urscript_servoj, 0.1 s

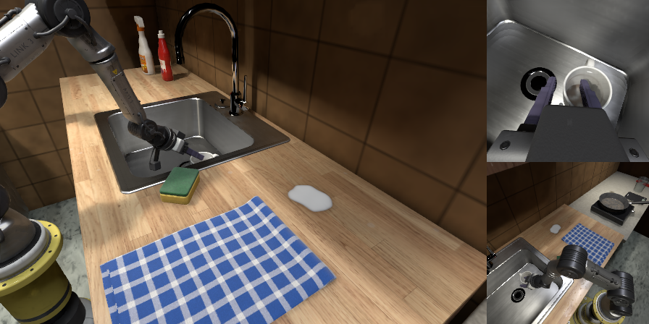R joints -24 23 31 109 0 -29 0, 476 208 837, 65 28 -70, 40 -92 0, 40. Camera 215 -529 1320, 43 71 -56, 85 -52 0
servoj([-0.4142, 0.4046, 0.5369, 1.9087, 0.0060, -0.4976, 0.0000])
rq_move(129)

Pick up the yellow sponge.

servoj([-0.4142, 0.3513, 0.5225, 1.9413, 0.0061, -0.4622, -0.0003])
